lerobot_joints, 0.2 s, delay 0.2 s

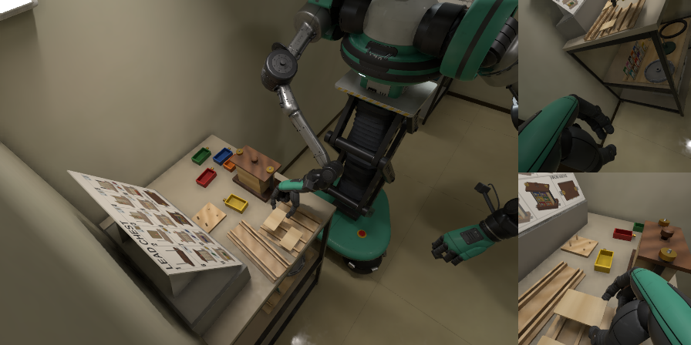R joints 78 1 -121 73 -129 91 4, 503 -33 865, 50 4 -86, 7 -100 0, 25, tips 16 19 124, 15 74 125, 7 45 63, -10 43 56, -22 42 51. L joints -33 38 26 106 75 -61 -56, 306 409 844, 0 0 -100, -80 60 0, 13, tips 15 -33 124, 24 -61 125, 7 -61 125, -10 -40 66, -21 -39 60. Torso joints 365. Base. Camera 862 297 1672, -41 -48 -78, -67 74 -9
{"right_j1.pos": 78.4, "right_j2.pos": 0.5, "right_j3.pos": -121.1, "right_j4.pos": 73.4, "right_j5.pos": -128.6, "right_j6.pos": 90.7, "right_j7.pos": 4.5, "right_grip.pos": 26, "right_thumb_x.pos": 15.5, "right_thumb_y.pos": 19.2, "right_thumb_z.pos": 123.9, "right_index_x.pos": 15.2, "right_index_y.pos": 74.2, "right_index_z.pos": 125.1, "right_middle_x.pos": 6.5, "right_middle_y.pos": 44.9, "right_middle_z.pos": 62.9, "right_ring_x.pos": -10.0, "right_ring_y.pos": 43.3, "right_ring_z.pos": 55.7, "right_little_x.pos": -21.9, "right_little_y.pos": 41.9, "right_little_z.pos": 50.6, "left_j1.pos": -32.8, "left_j2.pos": 37.8, "left_j3.pos": 26.1, "left_j4.pos": 106.2, "left_j5.pos": 74.9, "left_j6.pos": -60.9, "left_j7.pos": -55.9, "left_grip.pos": 14, "left_thumb_x.pos": 14.7, "left_thumb_y.pos": -32.6, "left_thumb_z.pos": 124.2, "left_index_x.pos": 23.8, "left_index_y.pos": -60.7, "left_index_z.pos": 125.0, "left_middle_x.pos": 6.5, "left_middle_y.pos": -60.9, "left_middle_z.pos": 124.9, "left_ring_x.pos": -9.6, "left_ring_y.pos": -40.2, "left_ring_z.pos": 66.0, "left_little_x.pos": -21.3, "left_little_y.pos": -39.5, "left_little_z.pos": 59.7, "t1.pos": 364.7, "forward.pos": 0.0, "left.pos": 0.0, "turn_left.pos": 0.0}

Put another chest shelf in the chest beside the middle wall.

{"right_j1.pos": 79.5, "right_j2.pos": 3.0, "right_j3.pos": -121.9, "right_j4.pos": 84.9, "right_j5.pos": -129.8, "right_j6.pos": 95.7, "right_j7.pos": 12.7, "right_grip.pos": 11, "right_thumb_x.pos": 16.7, "right_thumb_y.pos": 31.3, "right_thumb_z.pos": 121.9, "right_index_x.pos": 16.3, "right_index_y.pos": 63.5, "right_index_z.pos": 123.3, "right_middle_x.pos": 6.6, "right_middle_y.pos": 44.9, "right_middle_z.pos": 62.8, "right_ring_x.pos": -10.1, "right_ring_y.pos": 43.5, "right_ring_z.pos": 55.6, "right_little_x.pos": -21.1, "right_little_y.pos": 41.0, "right_little_z.pos": 51.3, "left_j1.pos": -32.8, "left_j2.pos": 37.8, "left_j3.pos": 26.1, "left_j4.pos": 106.3, "left_j5.pos": 74.9, "left_j6.pos": -60.9, "left_j7.pos": -55.9, "left_grip.pos": 14, "left_thumb_x.pos": 14.7, "left_thumb_y.pos": -32.6, "left_thumb_z.pos": 123.9, "left_index_x.pos": 24.4, "left_index_y.pos": -61.4, "left_index_z.pos": 125.3, "left_middle_x.pos": 6.5, "left_middle_y.pos": -60.9, "left_middle_z.pos": 124.9, "left_ring_x.pos": -9.7, "left_ring_y.pos": -40.3, "left_ring_z.pos": 66.0, "left_little_x.pos": -21.2, "left_little_y.pos": -39.4, "left_little_z.pos": 59.7, "t1.pos": 364.7, "forward.pos": 0.0, "left.pos": 0.1, "turn_left.pos": 0.0}
